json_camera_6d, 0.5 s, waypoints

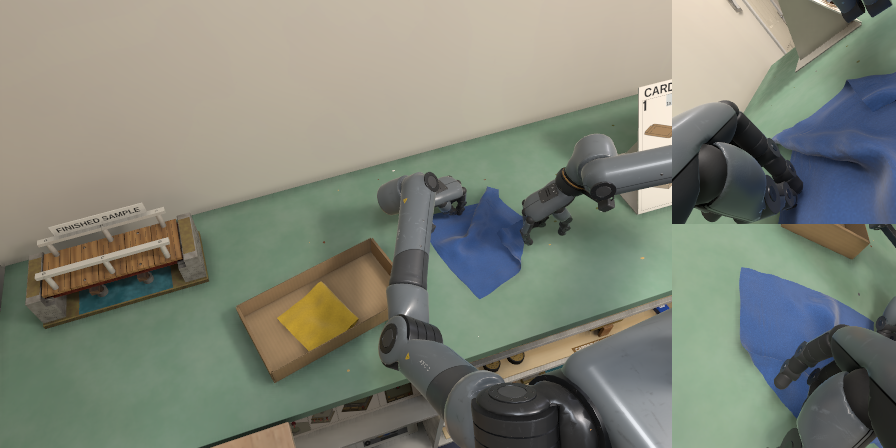R 463 21 1193, 32 60 73, -95 20 25, 35, tips 17 11 123, 27 82 125, 6 44 75, -13 40 67. L 290 -33 1308, 35 43 83, -76 64 -1, 0, tips 15 -45 123, 24 -52 125, 6 -45 63, -14 -43 56. Camera 1027, -7 -63 -77
{"right": {"position": [0.463, 0.021, 1.193], "rotation": [-0.001, 0.775, -0.632, -0.948, 0.201, 0.248], "gripper": 0.035, "thumb": [0.017, 0.011, 0.123], "index": [0.027, 0.082, 0.125], "middle": [0.006, 0.044, 0.075], "ring": [-0.013, 0.040, 0.067]}, "left": {"position": [0.290, -0.033, 1.308], "rotation": [0.538, 0.629, -0.561, -0.764, 0.645, -0.010], "gripper": 0.000, "thumb": [0.015, -0.045, 0.123], "index": [0.024, -0.052, 0.125], "middle": [0.006, -0.045, 0.063], "ring": [-0.014, -0.043, 0.056]}}

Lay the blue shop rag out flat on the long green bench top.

{"right": {"position": [0.410, 0.019, 1.204], "rotation": [0.258, 0.738, -0.624, -0.888, 0.436, 0.148], "gripper": 0.035, "thumb": [0.017, 0.011, 0.123], "index": [0.027, 0.082, 0.125], "middle": [0.006, 0.044, 0.074], "ring": [-0.013, 0.040, 0.067]}, "left": {"position": [0.290, -0.032, 1.310], "rotation": [0.538, 0.628, -0.562, -0.764, 0.645, -0.011], "gripper": 0.000, "thumb": [0.018, -0.052, 0.121], "index": [0.024, -0.043, 0.122], "middle": [0.006, -0.045, 0.064], "ring": [-0.013, -0.043, 0.056]}}
